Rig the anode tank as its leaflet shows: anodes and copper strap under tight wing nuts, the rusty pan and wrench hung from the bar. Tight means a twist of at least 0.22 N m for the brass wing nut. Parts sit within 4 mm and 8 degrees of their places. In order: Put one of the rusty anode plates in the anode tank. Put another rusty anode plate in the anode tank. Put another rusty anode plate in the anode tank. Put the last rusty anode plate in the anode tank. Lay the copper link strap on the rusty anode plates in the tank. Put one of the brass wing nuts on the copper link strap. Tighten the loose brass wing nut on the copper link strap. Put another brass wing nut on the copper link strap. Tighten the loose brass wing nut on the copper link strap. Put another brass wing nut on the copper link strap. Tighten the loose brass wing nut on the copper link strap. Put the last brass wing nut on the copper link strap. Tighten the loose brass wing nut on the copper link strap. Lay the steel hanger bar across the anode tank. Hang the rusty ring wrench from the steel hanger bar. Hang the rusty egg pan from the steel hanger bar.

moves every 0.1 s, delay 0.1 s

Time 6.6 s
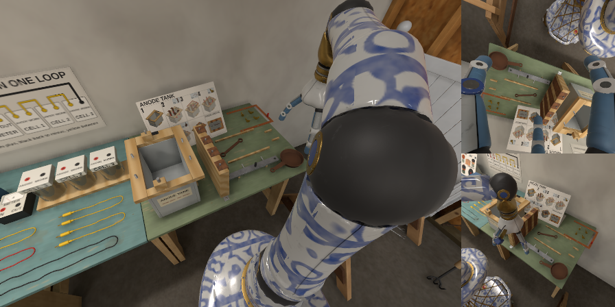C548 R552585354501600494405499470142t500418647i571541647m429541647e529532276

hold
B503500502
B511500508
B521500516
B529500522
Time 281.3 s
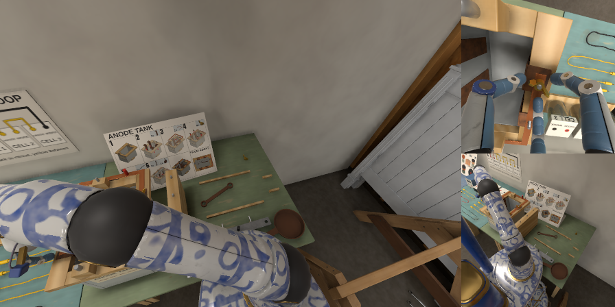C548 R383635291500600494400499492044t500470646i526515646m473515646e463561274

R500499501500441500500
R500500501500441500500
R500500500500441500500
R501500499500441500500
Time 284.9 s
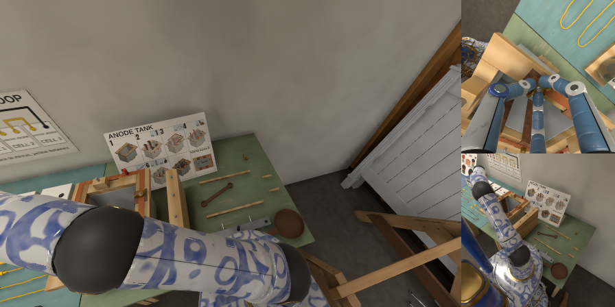C548 R386635289494600499475499597011t500488646i513502646m487507645e462563267

R501500503500559500500t500506497i490503497m508495496e497505488
R502499503500559500500
R502499503500559500500t500508496i489502496m509494495
R502500503501559500500
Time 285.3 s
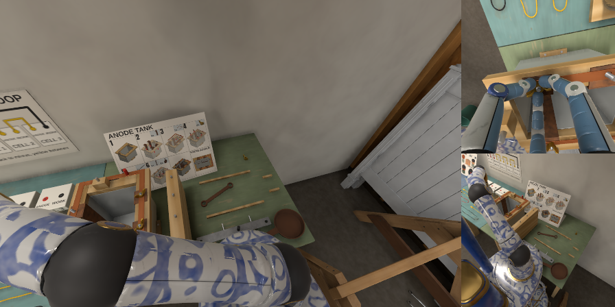C548 R386635288495600504558499582011t500487646i513502646m487507646e461565262

R502500502501559500500
R502499502500559500500i491503497
R502499502500555500500
R502500501500535499500
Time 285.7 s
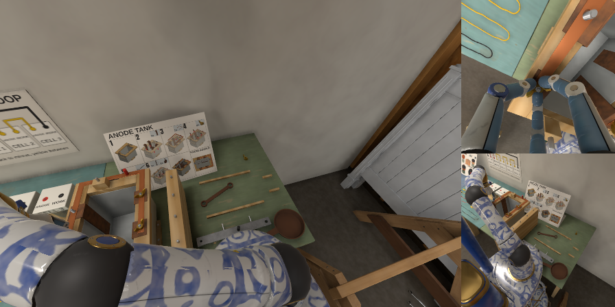C548 R385635287500600506600500509011t500488645i512503645m486507646e460567259

R502499501500513499500
R502499501i491501496m511494494
R502499501500500500500
Rt500506497i493500497m508495495
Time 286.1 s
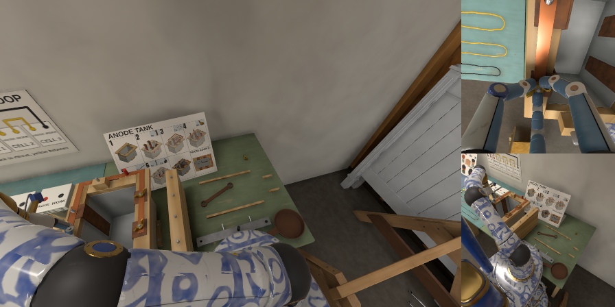C548 R384636287501600506599499488011t500488645i512503645m486507646e459567258

R502499500500499500500t500502499i498500499m503498499
R502499500500497500500t500499500i501500500m499500500
R502499500500490500500t500499500i501501500m499501500
R501500500500481499500t500498500i501502500m498501500e500501500
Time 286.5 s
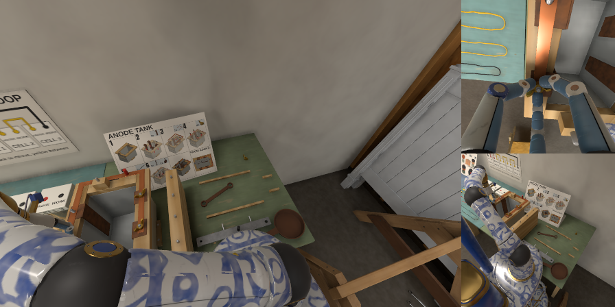C548 R384635287501600506600500491014t500486646i514503646m485507646e459567259

R501500500500465499500t500498500i502502500m498502500
R501500500500449500500t500494499i505504500m495503500
R501500500500442500500t500487500i510508501m490507501
R500500500500441500500t500483500i510509501m490506501
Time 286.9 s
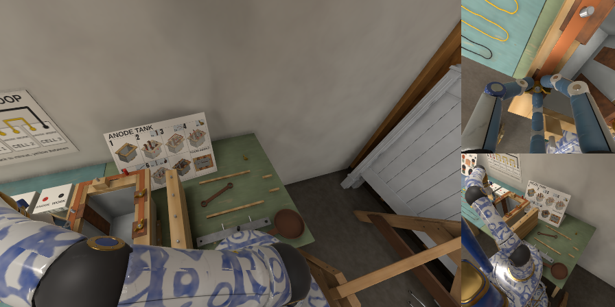C548 R386636288498600506588499547022t500481646i517506645m482510646e460566261

R500499499500441500500t500485500i508508501m494504500
R501500500500440500500t500493500i507506501m498502500
R501500500500440500500t500501501e503496508
R500500500500441500500t500504501
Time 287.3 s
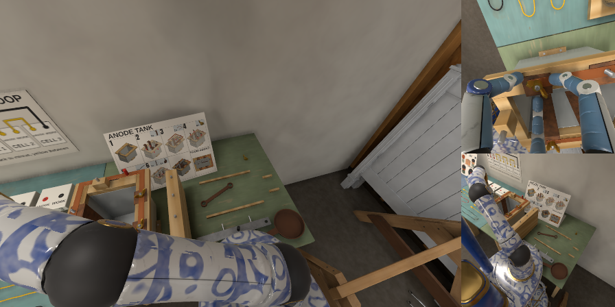C548 R386636289494600502520499598047t500465646i525515646m474515646e461563265

R500500501500441500500i501500500
R500499501500441500500t500502500i499499500
R500499500500441500500
R500499499500441500500
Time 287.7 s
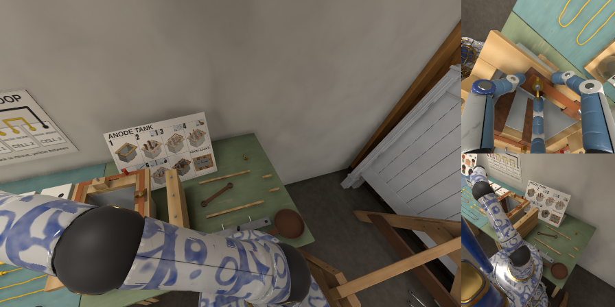C548 R385635291494600498438498578045t500469647i527515647m474515647e462562270

R500500500500441499500e501499508
R500500500500441499500
R498500500500441500500
R500500500500440500500
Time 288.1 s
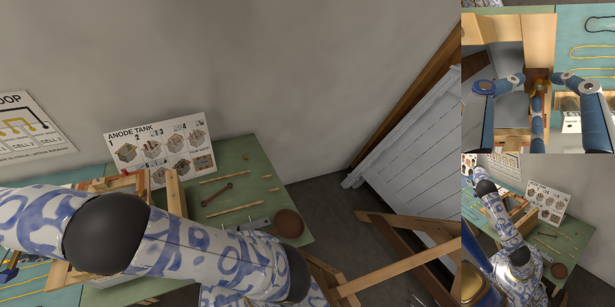C548 R383635291499600495400499503044t500470647i526515647m474514646e463561274

R500500500500440500500
R500500500500441499500m500501500
R500499501500441499500
R501499501500441500500e501500508
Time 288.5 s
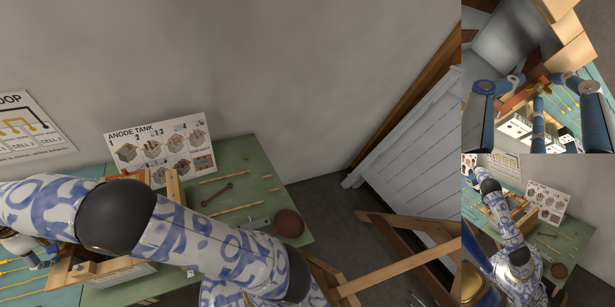C548 R382636290504600496434500425044t500470647i526515647m474515647e464561279

R501500500500441500500
R501500499500441500500
R500500501500441500500
R500500501500441500500
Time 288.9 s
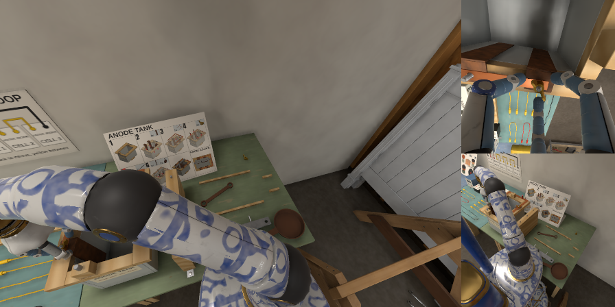C548 R382635288506600500505500400044t500470647i526515647m474515646e464561282

R500500500500441500500
R500500499500445500500
R500500500500465500500
R500500500500487500500
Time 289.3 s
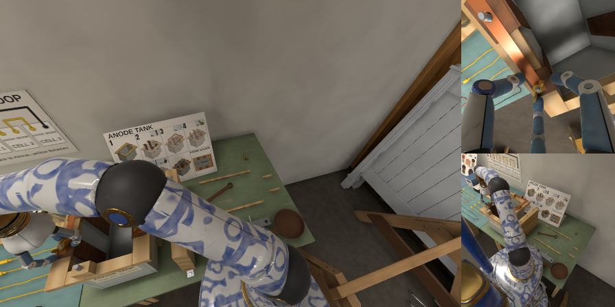C548 R384635287504600505582499443044t500470647i526515647m474516646e465562287

hold
hold
R500500500500502500500t500503500i498499500m502498500
R500500500500504500500t500508500i493496500m507495500
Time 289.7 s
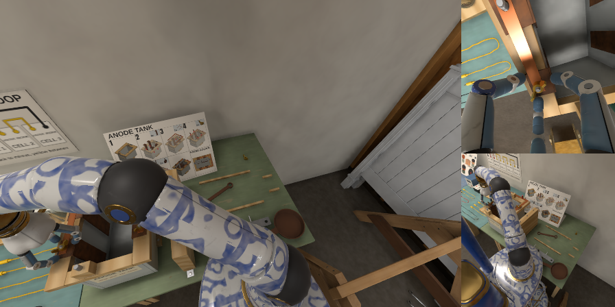C548 R384635287504600505585499447044t500470647i526515647m474515646e464562287

R500500500500512500500t500512500i490494500m510494500
R501499500500522500500t500512500i489494500m510494500
R500499499500537500500t500502499i497499499m502499499e499497490
R501500501500550500500t500505497i496498497m504496497
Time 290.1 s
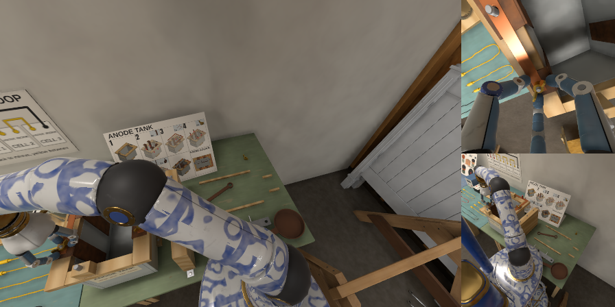C548 R383635287504600504574500433027t500478648i518510647m482512647e465561286

R503500503500556499500t500509495i493496495m507493495
R507500505500557499500t500512495i489494494m509494495
R512500505500559498500
R516500504499561497500i476498493
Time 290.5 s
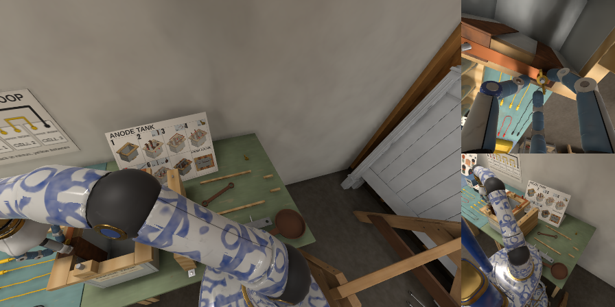C548 R380635287504600500511499401028t500478647i531506647m489506643e465562282

R503499501500559500500t500504499i487498496m504498499
R500501500500558499500m508496497
R501500501500557499500e497502487
R500501501500557500500
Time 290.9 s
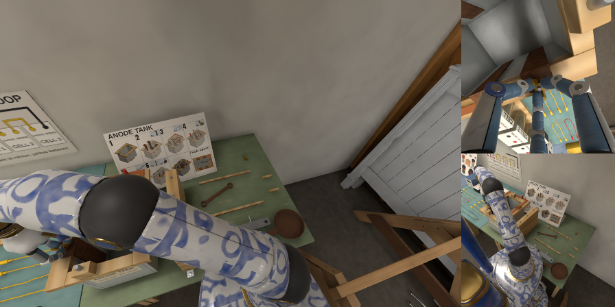C548 R382635290503600495432499426012t500487644i513505643m488506644e464560278

R500501500500556500500
R500501501500556500500
R499501501500556500500t500501499i495501499m503499498
R500501501500556500500t500499500i497503500m500501500
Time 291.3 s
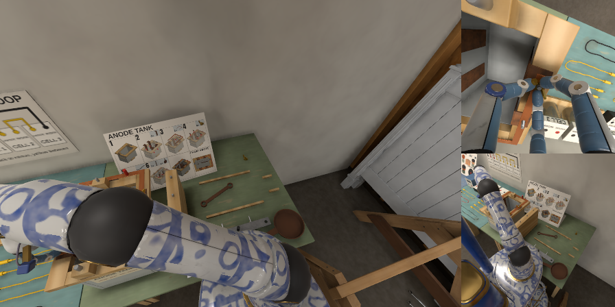C548 R383635291498600494401499510011t500486644i514504643m489506644e463561273

R500502501500556500500
R500501501500556500500i497503500
R500501501500556500500e497505487
R500501502500556500500i496502499m502500499
